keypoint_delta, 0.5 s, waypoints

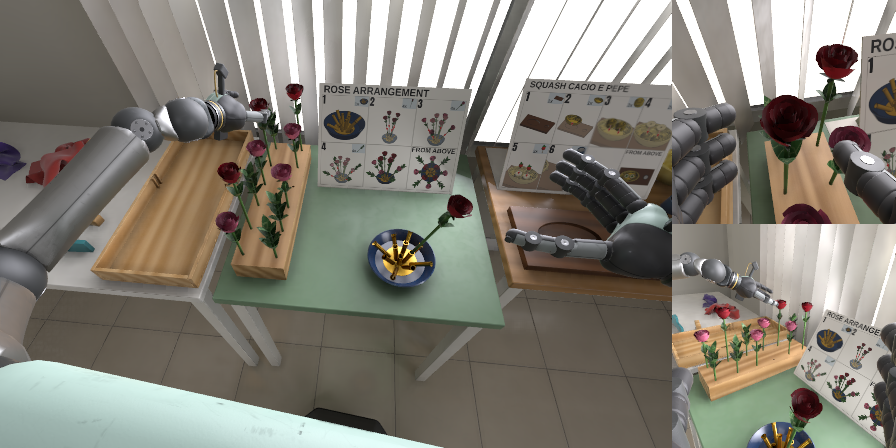R 288 331 287, -73 7 68, 67 -14 73, 126, tips 0 -75 145, 23 74 147, 0 74 147, -23 74 147. L -213 451 687, 24 46 85, 95 8 -31, 68, tips 0 44 145, 23 -41 146, 0 -42 147, -23 -41 146. Base. Camera 739, 0 80 60, 100 0 0

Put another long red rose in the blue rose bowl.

R500500500 L512520533483499505516502494t500491500i500509500m500509500r500509500
